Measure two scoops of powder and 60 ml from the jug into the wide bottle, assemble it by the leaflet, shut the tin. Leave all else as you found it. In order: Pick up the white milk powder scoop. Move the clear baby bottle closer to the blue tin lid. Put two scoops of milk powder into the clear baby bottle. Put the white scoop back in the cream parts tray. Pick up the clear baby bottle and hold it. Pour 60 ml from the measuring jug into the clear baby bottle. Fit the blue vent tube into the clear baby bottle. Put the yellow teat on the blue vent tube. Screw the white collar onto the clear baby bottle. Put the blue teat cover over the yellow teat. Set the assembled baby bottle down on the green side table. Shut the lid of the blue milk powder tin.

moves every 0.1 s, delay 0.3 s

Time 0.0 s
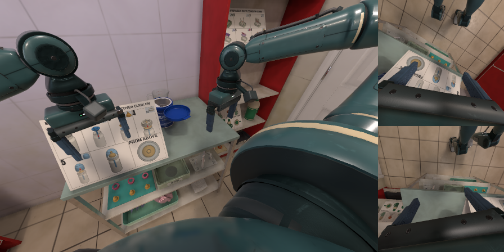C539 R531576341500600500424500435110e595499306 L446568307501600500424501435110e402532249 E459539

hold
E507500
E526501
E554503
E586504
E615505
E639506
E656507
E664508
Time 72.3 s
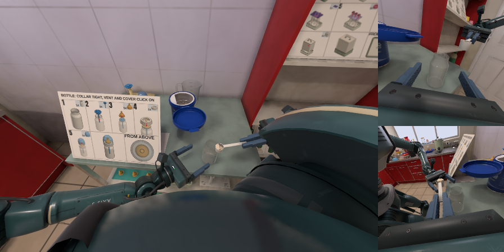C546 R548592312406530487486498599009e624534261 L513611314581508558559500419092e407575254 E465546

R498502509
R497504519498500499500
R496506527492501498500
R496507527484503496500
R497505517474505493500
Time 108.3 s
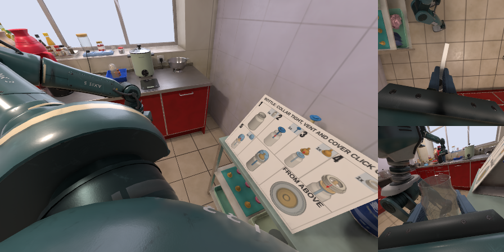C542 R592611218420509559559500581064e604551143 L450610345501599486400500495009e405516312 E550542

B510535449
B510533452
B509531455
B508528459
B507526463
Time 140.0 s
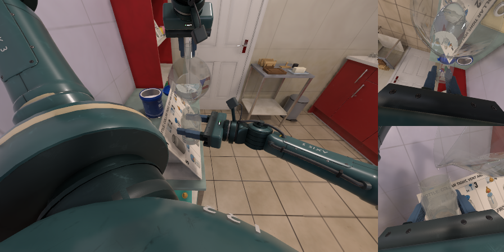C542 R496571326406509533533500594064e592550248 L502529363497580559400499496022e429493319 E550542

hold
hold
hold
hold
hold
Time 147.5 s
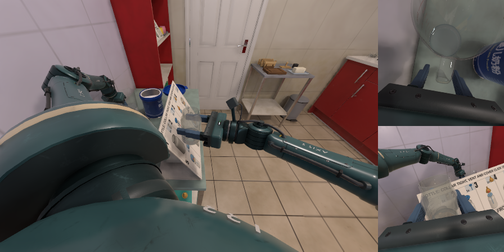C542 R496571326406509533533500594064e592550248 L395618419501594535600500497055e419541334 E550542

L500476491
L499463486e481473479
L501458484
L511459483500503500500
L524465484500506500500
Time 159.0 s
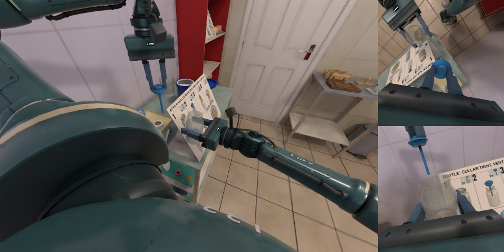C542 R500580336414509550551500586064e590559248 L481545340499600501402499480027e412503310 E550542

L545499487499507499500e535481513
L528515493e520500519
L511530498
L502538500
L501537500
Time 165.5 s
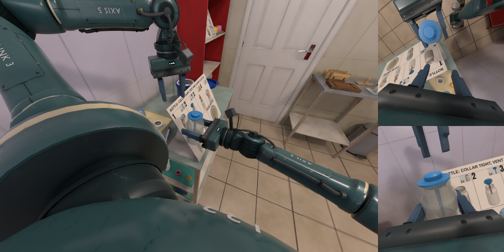C542 R500581336414510551551500586064e590560248 L487559347501600499410500457054e418504319 E550542

L461531528500474501500
L462534527500476501500
L464537526501478501500
L465538525501480501500
L466539524501481501500
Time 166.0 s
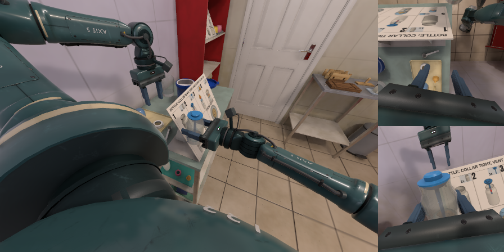C542 R500581336414510551551500586064e590559248 L465572363501600499440500420054e412505312 E550542

L467540524500483500500
L467540524500486500500
L467540524501488501500
L466539524501490501500
L465537524501492500500
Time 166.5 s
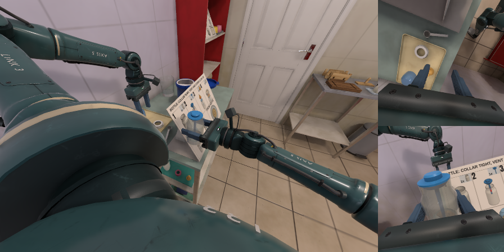C542 R500581336414510551551500586064e590559248 L447592376501600500471500404054e412509315 E550542

L465536525501493500500
L469532523501495501500
L474525519500496501500
L483515512
hold
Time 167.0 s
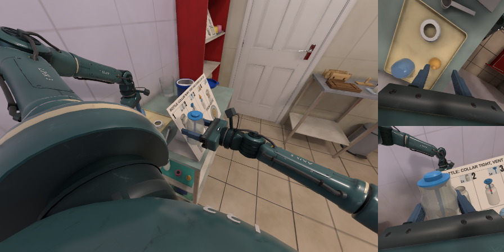C542 R500581336414510551551500586064e590559248 L429612389501600500487500401054e413520324 E550542

hold
hold
L501506500501500500497
L501513500
L501519500
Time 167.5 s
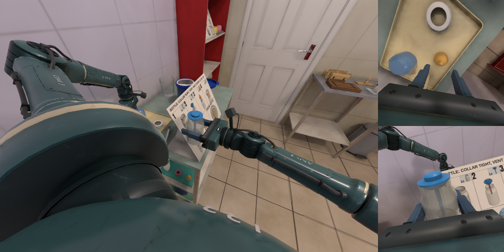C542 R500581336414510551551500586064e590559248 L423617393500600500490500401054e415526328 E550542

L501522501
L502524500
L502524500
L501520500499500500503
L500515500
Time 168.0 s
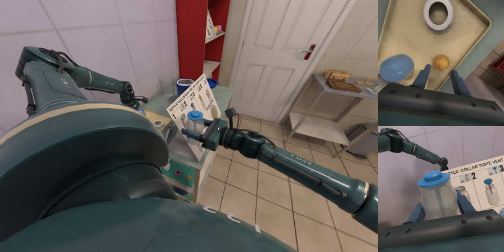C542 R500581336414510551551500586064e590559248 L424626393500600501490501401051e416530330 E550542

L500509500500500500497
hold
hold
L500499500500500501497
hold
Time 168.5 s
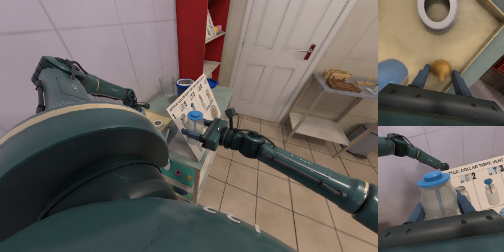C542 R500581336414510550551500586064e590559248 L424634393500600500490500401051e418535333 E550542

L500500500500500500497
hold
L500500500500500500497
hold
L500500500500500500497
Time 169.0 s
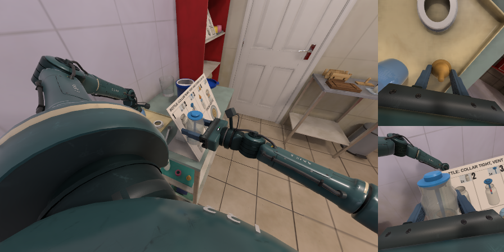C542 R500581336414510551551500586064e590559248 L424634393500600500490500401045e418535333 E550542

hold
L500500500500499500497
hold
hold
hold
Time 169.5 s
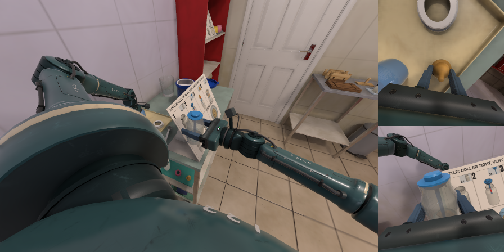C542 R500581336414510551551500586064e590559248 L424634393500600500490500401038e418535333 E550542

L500488499500501499500
L502474498
L512463491500503500500
L523459482500505500500
L527457479500506500500
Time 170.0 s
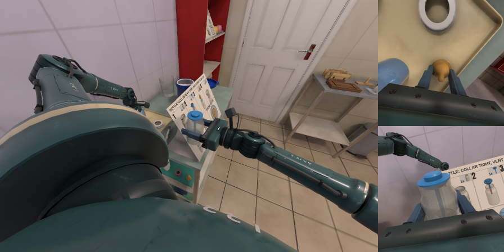C542 R500581336414510550551500586064e590559248 L424631393500600500490500401037e417534332 E550542

L527455480500507500500
L527452481499508499500e493476480
L525451483499508499500
L524450484500509499500
L523451485500509500500
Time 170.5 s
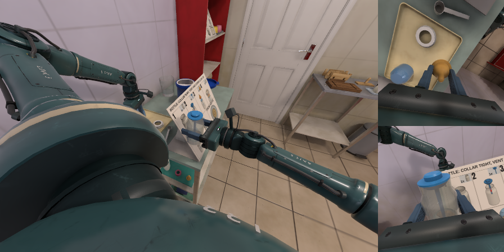C542 R500581336414510550551500586064e590560248 L436608384500600501480501402037e414519324 E550542

L524452484499509500500
L526453483499510500500
L529455480499510499500
L532458478500510499500
L535464475500510500500
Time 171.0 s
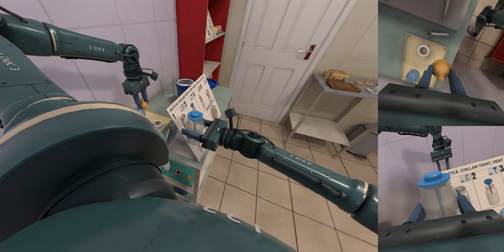C542 R500581336414510550551500586064e590560248 L449583375500600500464500407037e412509314 E550542

L539470472499509500500
L541476470499508499500
L543480469500508499500
L544486468500507500500e513491509
L546491467499506500500e518488512
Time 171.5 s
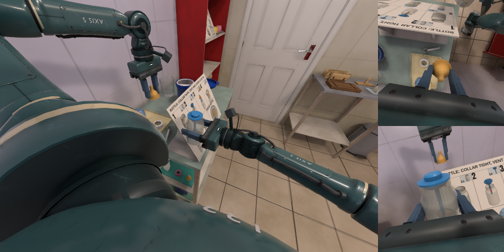C542 R500581336414510551551500586064e590560248 L468563362500600500448500414037e413503311 E550542

L546495466499505499500e521487513
L546497466499504499500e524484513
L546499466499504499500e530480511
L544502468499504499500e533479508
L531509478500503499500
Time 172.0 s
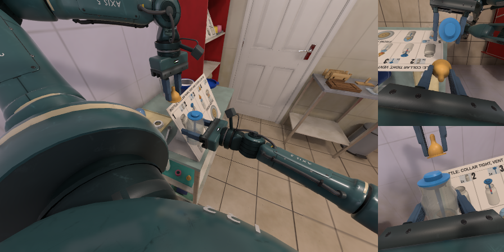C542 R500581336414510550551500586064e590560248 L491558345500600500438500421037e421498316 E550542

L517514489
L506511496
hold
hold
L501500501
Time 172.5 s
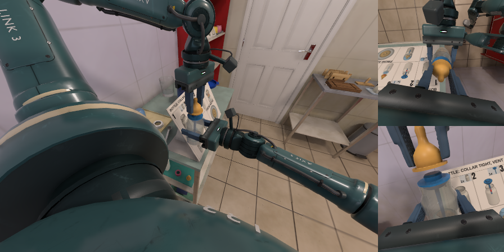C542 R500581336414510550551500586064e590560248 L507561333499600500434500425037e435489320 E550542

hold
hold
L499503500
L499507499
L499509500
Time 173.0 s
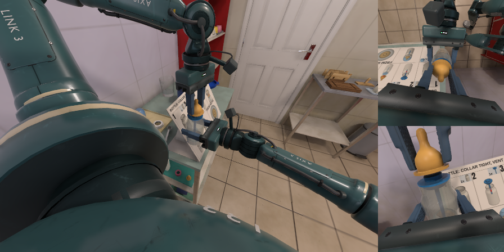C542 R500581336414510551551500586064e590560248 L508562333500600500434500425037e435489320 E550542

L500508500
hold
hold
hold
hold
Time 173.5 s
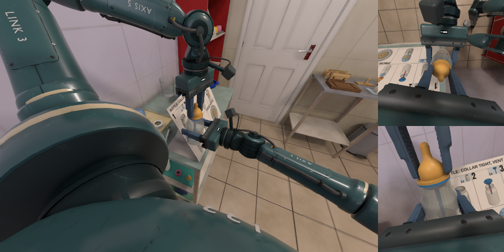C542 R500581336414510551551500586064e590560248 L507565333500600500434500425038e435490321 E550542

hold
hold
hold
hold
hold
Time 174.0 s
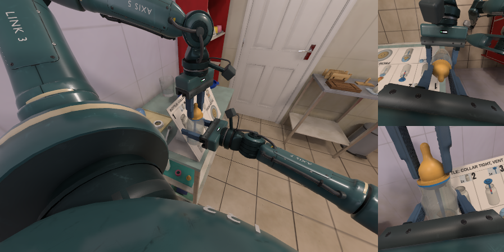C542 R500581336414510551551500586064e590560248 L507565333500600500434500425037e435490321 E550542

hold
hold
hold
hold
hold
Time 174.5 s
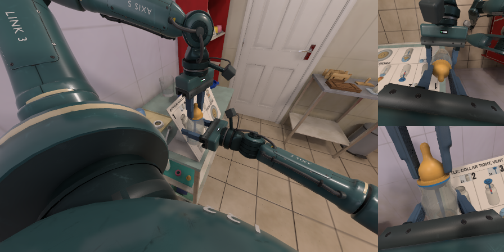C542 R500581336414510551551500586064e590560248 L507565333500600500434500425037e435490321 E550542

hold
hold
hold
hold
L500501500500500500516
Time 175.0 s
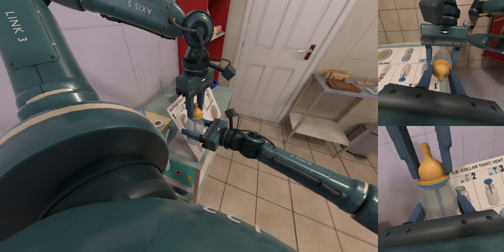C542 R500581336414510551551500586064e590560248 L507565333500600500434500425037e435490321 E550542

hold
hold
hold
L500494500
L500484500
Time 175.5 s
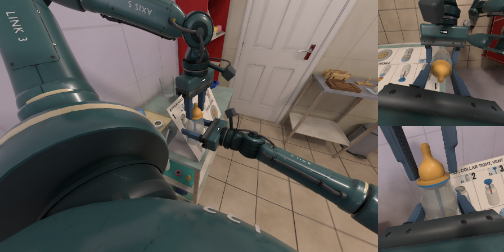C542 R500581336414510551551500586064e590560248 L507565333500600500434500425053e435490321 E550542

L498473502
L494464505502498499500
L486469514505494498525
L472486527510488497500e473507482
L462501538513483497500e468512480
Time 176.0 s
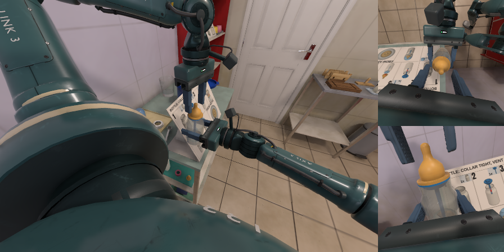C542 R500581336414510550551500586064e590560248 L507557334500600500434501425053e434489320 E550542

L458507542515480496500e468514477
L459509543516478494500
L460511543517476492500e470520480
L461515543518473490500e474519481
L463520544518470486500e481513480
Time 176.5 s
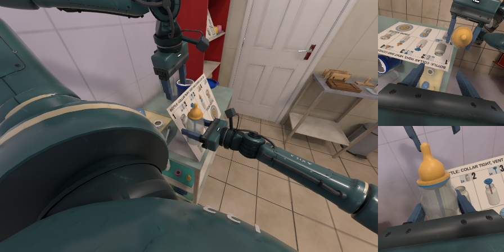C542 R500581336414510550551500586064e590560248 L490553350504597522458522412078e420494310 E550542

L467525542516468483500e483518487
L471530539514466479500e487521497
L477538536511465477500e491519506
L482544531505464476500
L487549526498465476500e502518525
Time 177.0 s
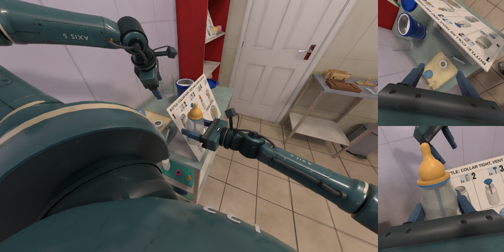C542 R500581336414510551551500586064e590559248 L471563373507584553515552416078e407503301 E550542

L490554522491466478500
L491556518485468481500
L491556515479470485500
L487555515474472490500
L483553516470475494500
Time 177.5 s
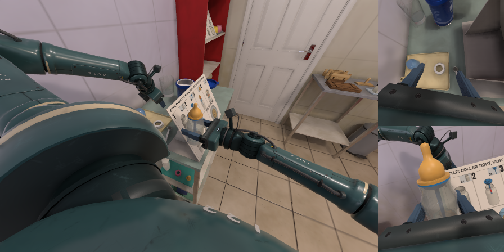C542 R500582336414510551551500586064e590560248 L462588388504583556579531448078e406514310 E550542

L482546516471479497500
L484536514475484499500
L488523509483489500500
L493510504492495500500
L497502501
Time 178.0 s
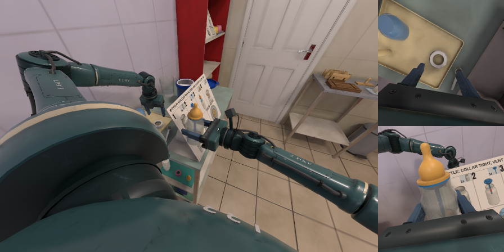C542 R500582336414510551551500586064e590560248 L454615396500599511599502484078e415531329 E550542

hold
hold
L500504501501496500500
L501509501501491500500
L501515500500487500500
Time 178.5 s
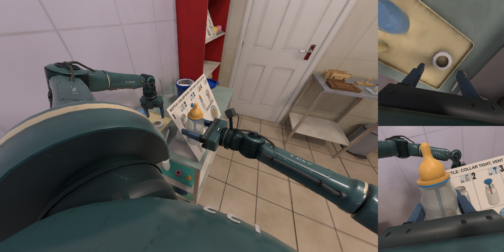C542 R500582336414510551551500586064e590560248 L452619398500600500600500490078e420539335 E550542

L500517501500485500500
L500518501500483500500
L501518500500483501500
L501519500500483501500
L501518501500484500500
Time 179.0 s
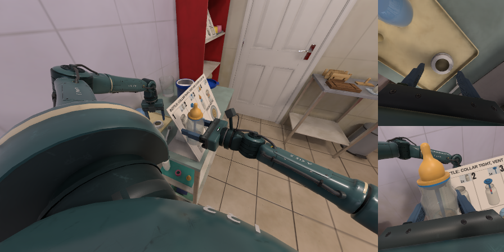C542 R500582336414510551551500586064e590560248 L452625398500600501599500510078e421541336 E550542

L501515501500486500500
L500511500500489500500
L500506500
L500502500
L500500500500500500500
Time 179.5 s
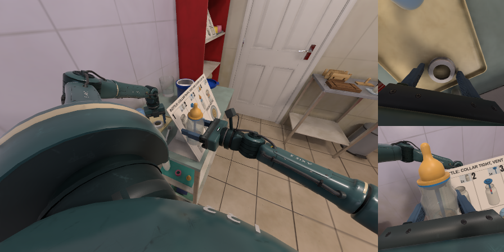C542 R500582336414510551551500586064e590560248 L452634398499600500592501538078e424545338 E550542

L500500500500500500492
hold
hold
L500500500500500500492
hold
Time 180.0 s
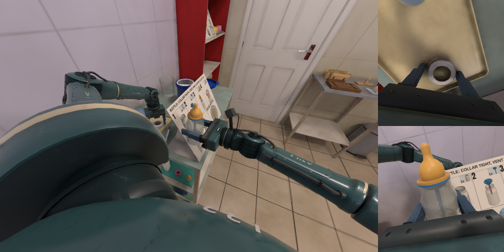C542 R500582336414510551551500586064e590560248 L452635398499600500591500541077e424546338 E550542

L500500500500500500492
hold
hold
hold
hold
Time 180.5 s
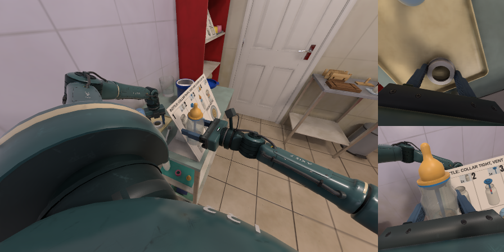C542 R500582336414510551551500586064e590560248 L452636398499600501591500541066e424546338 E550542

L501488499
L500474497499500499500
L493463488499499499500
L486459478500498500500
L485456473500497500500e477465475
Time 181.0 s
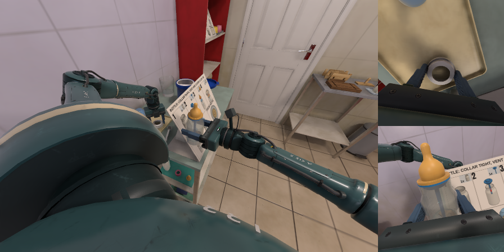C542 R500582336414510550551500586064e590560248 L453632398499600501591500541066e424545338 E550542

L490454473499496500500e480470474
L497451476499494499500
L504449478499492500500
L512450481499491500500
L518451483499490500500
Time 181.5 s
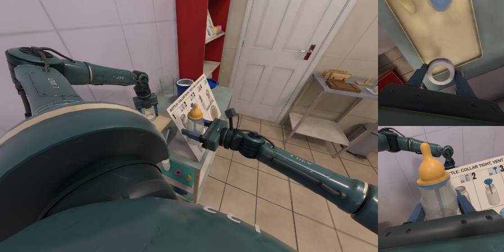C542 R500582336414510550551500586064e590560248 L447609386500600500589500546066e414529327 E550542

L523451483499489499500
L527453483499488500500
L531457482499488500500
L533460481499488500500
L535463479499488499500
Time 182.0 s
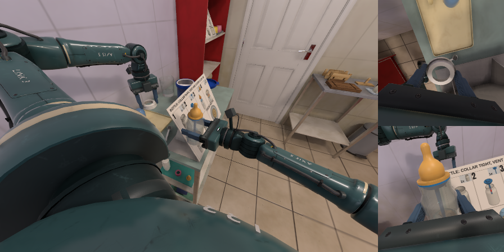C542 R500581336414510550551500586064e590560248 L456583377500600500579500561066e410519319 E550542

L537466477499488499500
L539469474499488499500
L538473471499488500500e515494514
L538477468500488500500e517479507
L538481465500489499500e518470501
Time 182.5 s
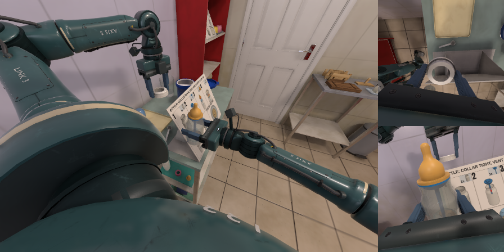C542 R500581336414510551551500586064e590560248 L474563366500600500564500577066e413518322 E550542

L539485462499490499500
L538489460499491499500
L537492459499491499500
L534496460499492499500
L524511472500495499500
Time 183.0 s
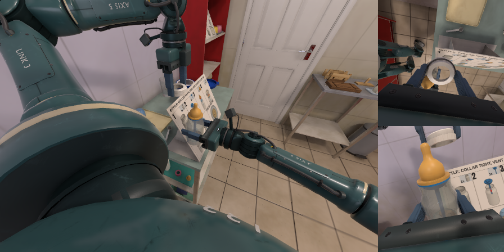C542 R500582336414510550551500586064e590560248 L495553348499600500547500588066e422507326 E550542

L513525486500497499500
L504529496
L501525499e500508508
L501514500500500499500
hold
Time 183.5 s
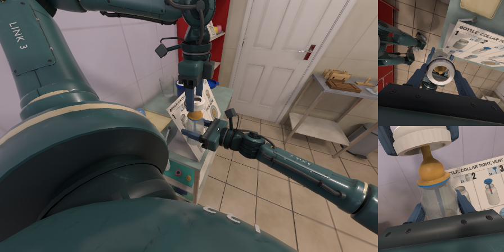C542 R500582336414510550551500586064e590560248 L507558333499600500538500593066e433494323 E550542

hold
hold
L500502500
L500505499
L500509499
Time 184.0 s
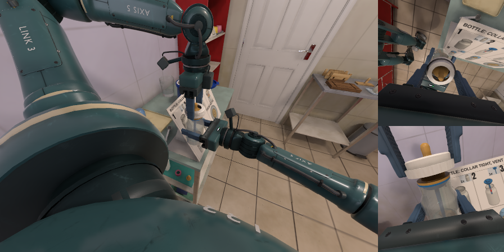C542 R500581336414510550551500586064e590560248 L507563333500600500538500593066e433496326 E550542

L500510500
L500509500
L500507500500502500500
L500504500500514500500
L500502499501529500500
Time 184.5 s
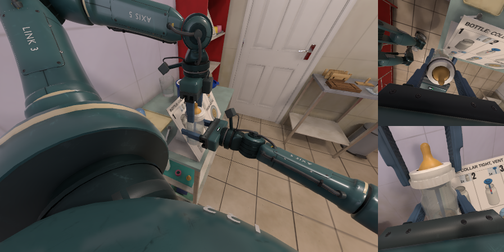C542 R500581336414510551551500586064e590560248 L507567333500600500538500593066e433497326 E550542

L500501499501544500500
L500501500501553500500
L500501500501557499500
L500502500501558499500e497522512
L499502499501557500500
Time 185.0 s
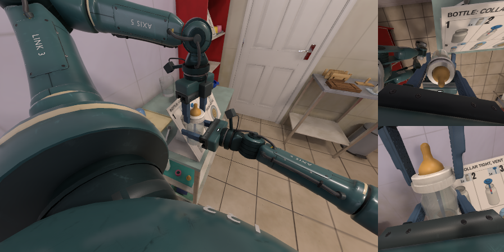C542 R500582336414509551551500586064e590560248 L507568333500600500576500565066e433500329 E550542

L499502500501558500500
L499501500501559500500
L499502500501558500500
L499502500501558500500
L499502500501557500500e501512506
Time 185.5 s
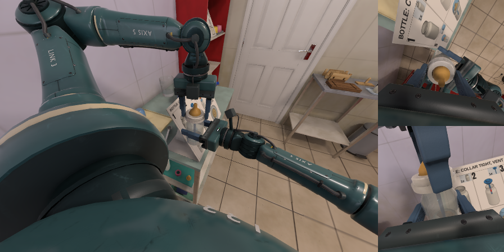C542 R500581336414510551551500586064e590560248 L507568333501600500594499466066e431510335 E550542

L499502500502557500500
L499502500502558500500
L499502500502558500500
L499502500501558500500
L499502500502558500500
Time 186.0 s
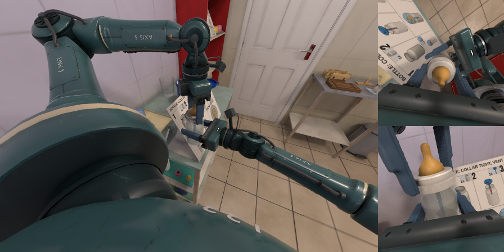C542 R500581336414509551551499586064e590560248 L507568333501600499518499402066e432515338 E550542

L499502500502558500500e501510505
L499502500502558500500
L499502501501558499500
L499502500501558499500
L500502500502558500500
